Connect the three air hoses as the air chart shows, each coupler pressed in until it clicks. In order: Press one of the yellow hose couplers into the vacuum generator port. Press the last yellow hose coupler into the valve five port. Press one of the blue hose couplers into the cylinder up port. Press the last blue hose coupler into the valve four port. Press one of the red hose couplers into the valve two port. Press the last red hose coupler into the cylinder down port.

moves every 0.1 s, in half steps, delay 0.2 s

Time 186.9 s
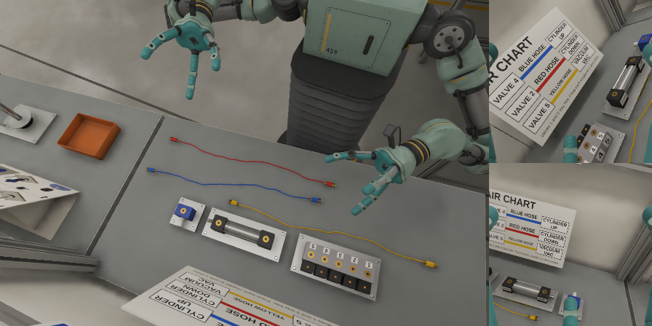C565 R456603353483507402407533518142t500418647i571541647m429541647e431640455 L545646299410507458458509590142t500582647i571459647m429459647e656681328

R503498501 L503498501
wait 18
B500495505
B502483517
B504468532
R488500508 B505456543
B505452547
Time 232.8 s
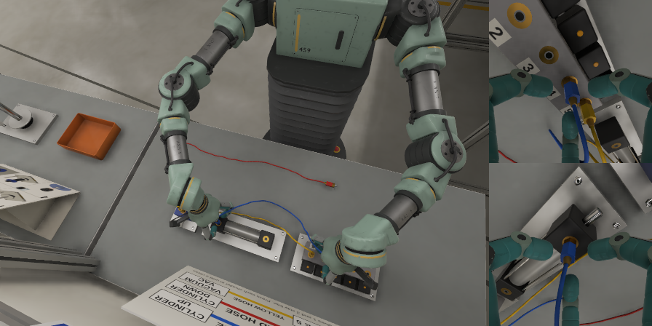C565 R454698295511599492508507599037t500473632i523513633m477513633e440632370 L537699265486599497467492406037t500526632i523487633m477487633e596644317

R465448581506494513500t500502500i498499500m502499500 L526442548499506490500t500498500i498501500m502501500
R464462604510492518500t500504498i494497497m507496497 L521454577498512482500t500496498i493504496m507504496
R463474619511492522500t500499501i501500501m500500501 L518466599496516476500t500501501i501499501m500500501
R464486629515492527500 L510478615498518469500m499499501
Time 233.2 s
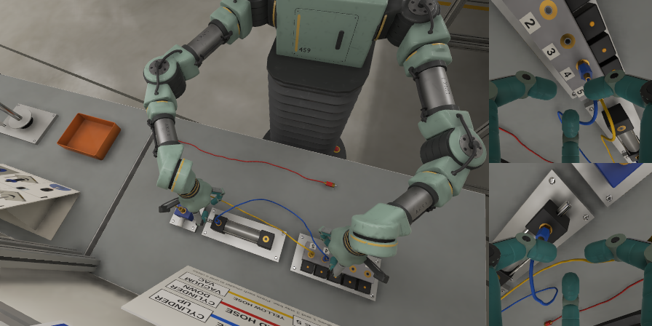C565 R448688307505600495505505600029t500477632i520511632m480511632e430626380 L542689271492600496463493407029t500523632i519489632m480489632e603639316

R460494631515490527500t500498501 L505490620498520467500
R458502629516490529500 L500498622499520465500i502499501
R455506628516490529500 L499506620498522463500
R453512627518490530500 L495512615500522460500
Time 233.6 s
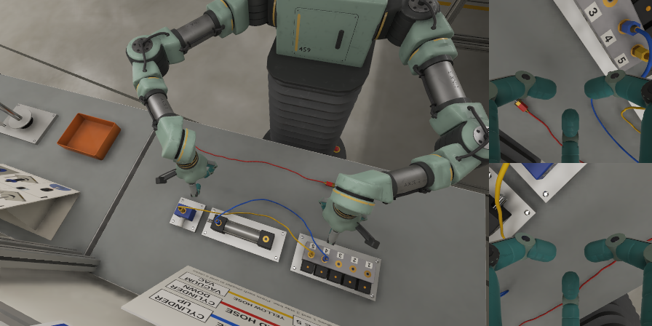C565 R441687329489599502500498600031t500476633i521512632m480512633e420620393 L543687291509599494452499412031t500523633i520488632m480488632e605633316

R450516624519490532500m499500500 L494518611500522460500
R447524620519488532500 L492526604500522462500
R443530617519488532500 L492532597498522463500
R440538614519488532500 L489538590498522463500
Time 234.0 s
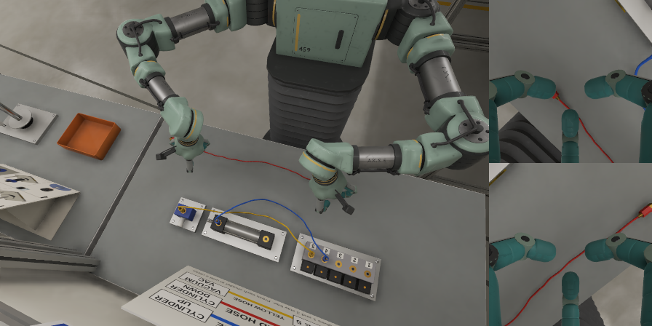C565 R431690351470595511495487599032t500476632i521512632m479512633e414617404 L543690310531594490442511419032t500524633i521488633m480488632e594626315

R438542608517490534500 L489544583498522463500
R443544596517490532500 L488544573497520465500
R449542582515490527500 L490542560498518469500
R462532559511492520500 L491532545499512477500
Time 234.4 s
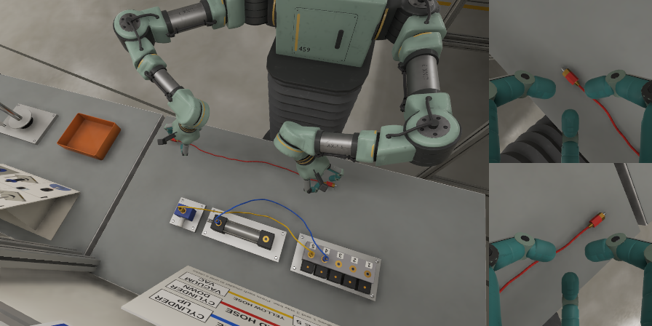C565 R420697370451586517492476597032t500476632i521512632m479512633e411618412 L541697325550585483436524427032t500524633i521488633m480488632e577625318

R475522540507496515500 L495524529499508485500
R488510521505498509500 L499512515500504494500
hold
L503500503
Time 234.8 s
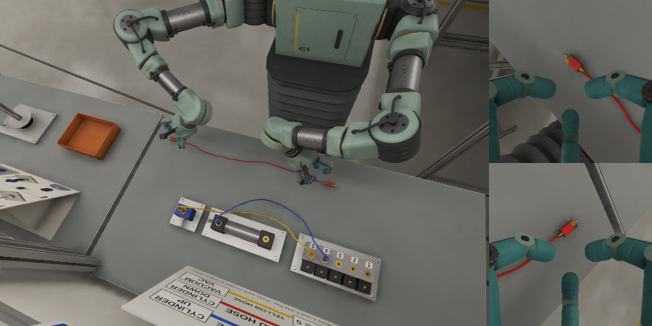C565 R413702379442579520491470595032t500476632i521512632m479512633e410620414 L540702331558579479434530431032t500524633i521488633m480488632e566627321

hold
hold
hold
hold
L504498501
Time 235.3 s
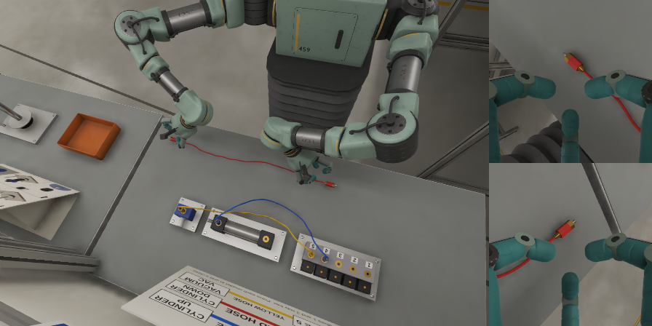C565 R413702379442579520491469595032t500476632i521512632m479512633e410620414 L540702331558579480434531431032t500524633i521488633m480488632e566627321

R504498501
hold
hold
R503496501
L503498501
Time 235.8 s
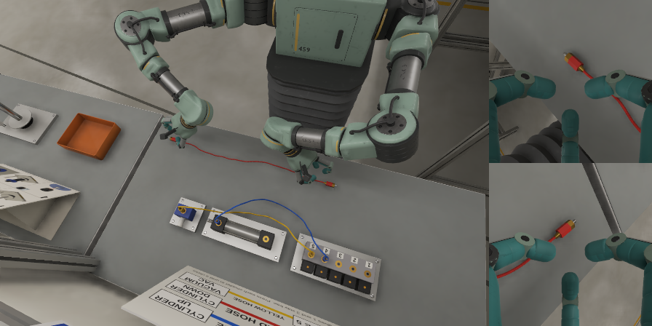C565 R413702379442579520491469595032t500476632i521512632m479512633e410620414 L540702331558579480434531431032t500524633i521488633m480488632e566627321

hold
R501500502 L504502501
R497506503 L508508499
R491516505 L516518497500502500500
R484528509498502501500 L523528493
R478540511 L530540490
R473548515500504500500 L538548488500502500500e535558493
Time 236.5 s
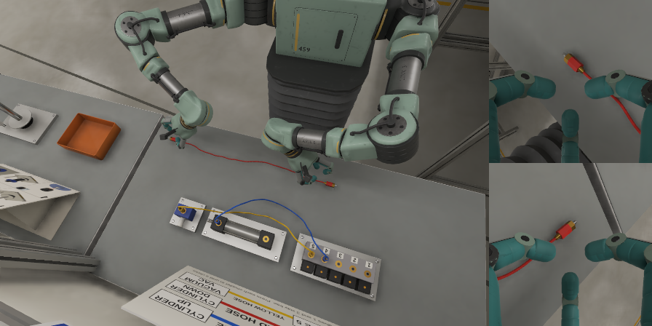C565 R412704379442579520491469595032t500476632i521512632m479512633e409621414 L541705331558579479434531432032t500524633i521488633m480488632e568630320

R473550513 L538552488500504500500e538560494
R475546512 L536548488
R480538511498502501500 L530540490
R484528509 L525530494
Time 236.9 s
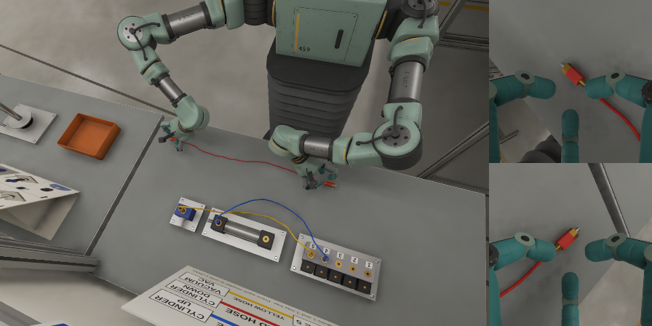C565 R407713381443579522493469595032t500476632i521512632m479512633e409627416 L547713328558579479433531433032t500524633i521488633m480488632e574639319

R490518508 L516520497
R493510504 L512512498
R497504503 L508506499
hold
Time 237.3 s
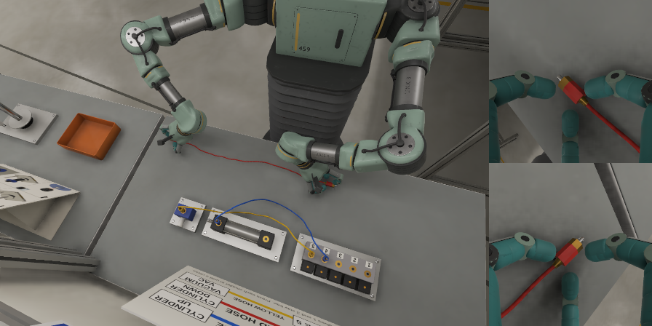C565 R404719382443579522494470595032t500476632i521512632m479512633e408630417 L551719327558579478432531433032t500524633i521488633m480488632e577643319

hold
Lt500501500
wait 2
R503498501t500505500i496498500m505498500 L501500502t500495500i496503500m504503500
L501502502
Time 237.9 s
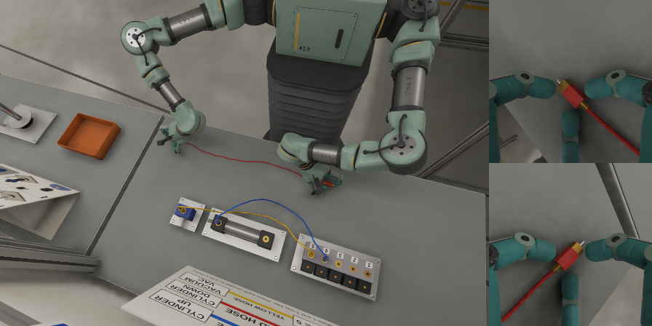C565 R404719382443579521494470595032t500476632i521512632m479512633e408630418 L551719327557579478432530433032t500524632i521488633m480488632e578643319

R502500499i496498500m505498500 L501504502i496503500
R504502499t500503500i496498500m505497500 L503504501t500497500i495502500m504502500
Rt500503500i496498500m504497500 L503504503t500497500i495502500m504502500
Rt500503500i496498500m504497500 Li495502500m504502500
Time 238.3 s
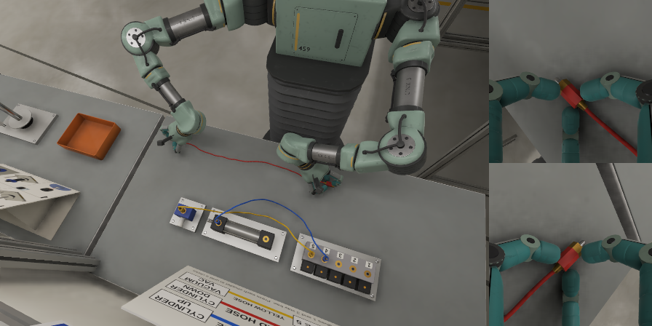C565 R404720382443579521494470595021t500481632i517510632m484509633e408630417 L551719327557579478432530433021t500519632i516491633m484491632e577643319

R503500503t500503500i496498500m505497499 L505504503t500497501i496503500m504503500
Rt500499500i496498500m500500499 Lt500501501i496503500m500501500
R501500504i496498500 Li496503500m499500500
Ri496497500 L505502503t500500499i499501499m501502499
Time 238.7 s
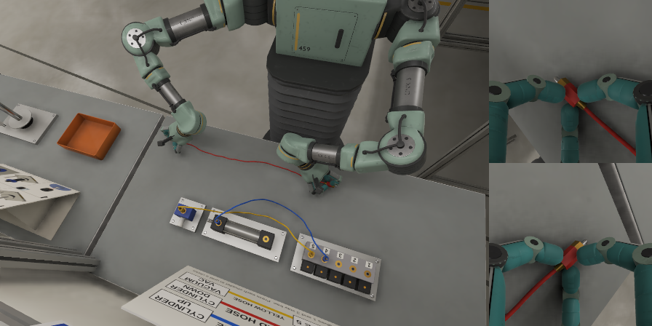C565 R404720382443579521494470595014t500484632i512507633m488508633e408630417 L551720327557579478432530433014t500516633i512493633m487492633e578644319

R501496502i500499500m500499500 L505500503t500497498i496502497m504503497
R503490501t500502499i497499498m503497498 L503494501t500496498m506504497
R503480501t500504498i496498496m505497497 L503484501
R503470503i496498497 L503472501
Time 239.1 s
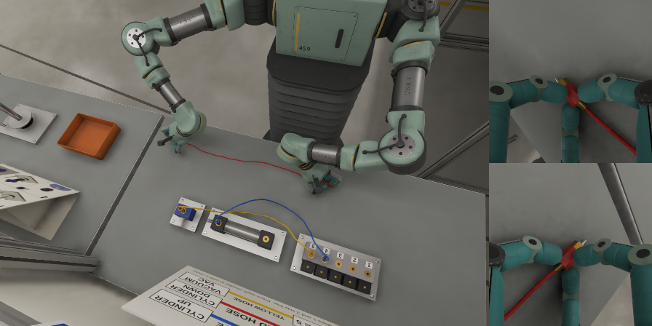C565 R404720382443579521494470595014t500482632i511506633m487508632e408630417 L551720327557579478432531433012t500516632i510495631m488492632e577644319

R503460503t500502500i499499500m502498499 L503460503i500500501m503504498
R503454503 L503454503t500497499m503504497
R503454501t500502499m502497498 L503456501
R503460501t500503498m503496498 L503462501
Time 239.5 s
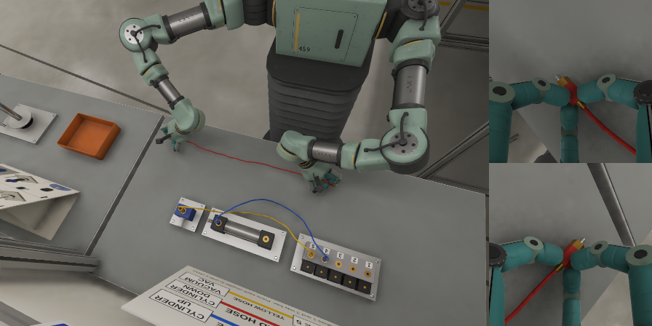C565 R404714382443579521494470595010t500483633i508505631m488508632e408627419 L551714327557579478432531433011t500516632i509495631m488492633e577638318

R502474499 L503474501
Ri499500499 L503486501
Rt500502499i500501500m502497498
hold
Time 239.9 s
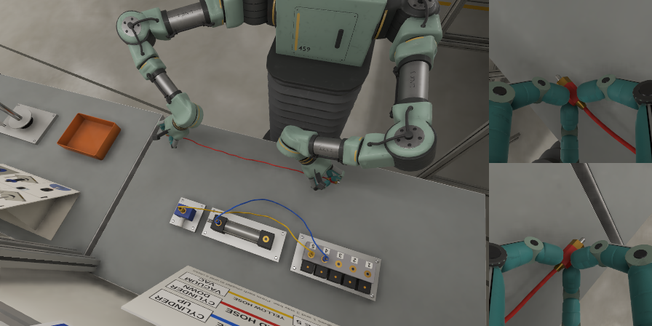C565 R404709382443579521494470595010t500483632i508505631m488508633e407624420 L551709327557579478432531433011t500516632i509495631m488492633e577634318

Ri501501501
R504496501i501500500 Lt500497498m503506496
R511490494497502499500 L503492497499498504500t500496497
R520484485494504496500 L505484490501498508500m504506495
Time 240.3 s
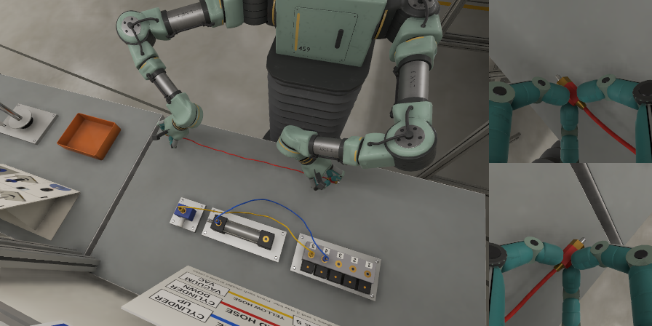C565 R404709382443579521494470595011t500483632i508505631m488508633e407624420 L551709327558579478432531433011t500516632i509495631m488492633e577633318

R538472467490508489500 L507472477501494516500t500497498i501499501m503505496
R553462451484510484500 L510464467503492522500t500496498i500500501m504506496e572498487
R571452435480514477500 L513454456504488530500e591496487
R583448425477518474500 L516450451503486535500
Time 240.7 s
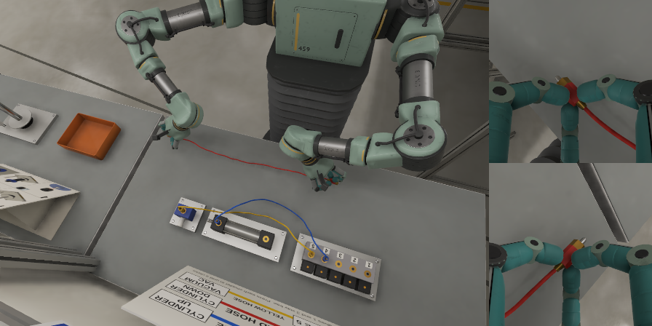C565 R409706377448583519496475597011t500483632i509505631m488508632e408623419 L551706324552583480432526431011t500516632i509495632m488492633e584632316

R589446417474520473500 L514446445502486539500t500496497m505506495
R590450414474520471500 L513448443502486539500
R590454414474520471500 L511454442505486541500
R589458412474518471500 L511458442504484539500
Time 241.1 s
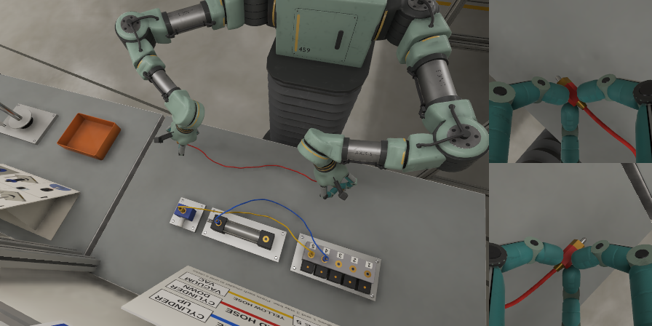C565 R424698363463592511504489599011t500483632i509505631m488508632e410621413 L553698314534593485434512426011t500516632i509495632m488492633e602631315

R591462412472520471500i499499500m502496498 L512462439504484539500
R590464410471520469500i499500500 L512464439502484539500
R590468408471520469500 L512470439503486541500
R589472406471520469500t500503498 L511474437503486541500
